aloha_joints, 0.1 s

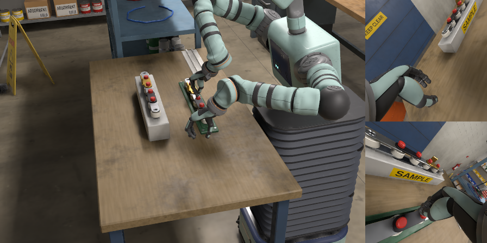R joints 127 33 -104 113 -125 110 -63, 439 -50 87, 0 0 -100, 63 -78 0, 0, tips 12 39 103, 19 37 103, 5 40 102. L joints 76 96 -59 119 101 -61 45, 509 299 132, 0 0 -100, -94 34 0, 30, tips 13 -18 104, 20 -61 106, 5 -61 105. Torso joints 190. Base. Camera 771 1465 936, -15 -83 -53, -98 20 -4
[1.328, 1.676, -1.038, 2.072, 1.769, -1.071, 0.786, 0.37, 0.013, -0.018, 0.104, 0.020, -0.061, 0.106, 0.005, -0.061, 0.105, 2.222, 0.577, -1.817, 1.981, -2.175, 1.914, -1.104, 0.00, 0.012, 0.039, 0.103, 0.019, 0.037, 0.103, 0.005, 0.040, 0.102, 0.190, 0.000, 0.000, 0.000]

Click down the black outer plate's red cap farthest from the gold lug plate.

[1.328, 1.675, -1.039, 2.071, 1.768, -1.072, 0.786, 0.37, 0.013, -0.018, 0.104, 0.020, -0.061, 0.106, 0.005, -0.060, 0.105, 2.227, 0.510, -1.792, 1.935, -2.182, 1.904, -1.131, 0.00, 0.017, 0.066, 0.086, 0.016, 0.027, 0.098, 0.003, 0.029, 0.096, 0.189, 0.000, 0.000, 0.000]
